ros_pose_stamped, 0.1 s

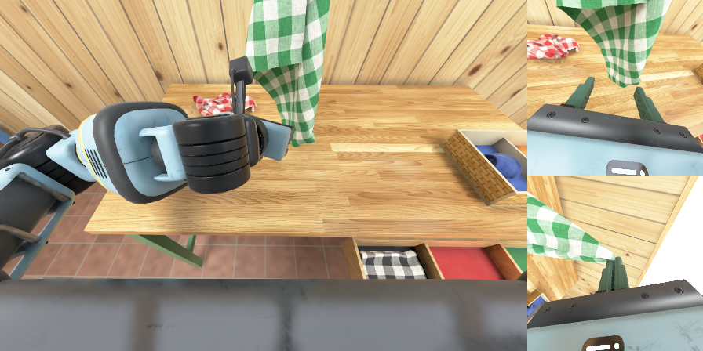R 613 -56 1389, 91 -22 -34, 40 34 85, 2. L 498 -18 1004, 80 -33 -50, -38 -92 0, 71. Base. Head 0 55. Camera 204 0 1245, 57 0 -82, 0 -100 0
right_pose: {position: {x: 0.6128, y: -0.0556, z: 1.3892}, orientation: {x: 0.517, y: 0.636, z: 0.248, w: 0.516}}
right_gripper: {position: 0.0019}
left_pose: {position: {x: 0.4981, y: -0.0176, z: 1.0036}, orientation: {x: 0.849, y: -0.168, z: 0.491, w: 0.099}}
left_gripper: {position: 0.0712}
base: {forward: 0.0000, left: 0.0000, turn_left: 0.000}
head: {pan: 0.001, tilt: 0.960}

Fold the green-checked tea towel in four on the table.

right_pose: {position: {x: 0.6128, y: -0.0556, z: 1.3894}, orientation: {x: 0.517, y: 0.635, z: 0.249, w: 0.517}}
right_gripper: {position: 0.0000}
left_pose: {position: {x: 0.4982, y: -0.0464, z: 0.9882}, orientation: {x: 0.861, y: -0.122, z: 0.488, w: 0.070}}
